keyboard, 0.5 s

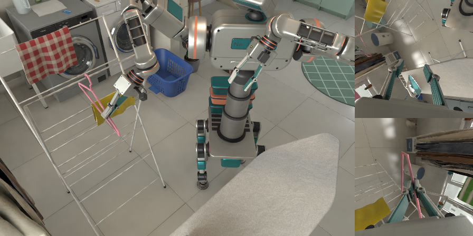R -286 793 768, -64 68 -36, -37 -68 -63, 6. L 256 744 902, -48 85 -22, 87 48 -6, 65. Camera 2013, 0 73 69, 100 0 0

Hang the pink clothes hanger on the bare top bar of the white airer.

R> a3 j1 x6
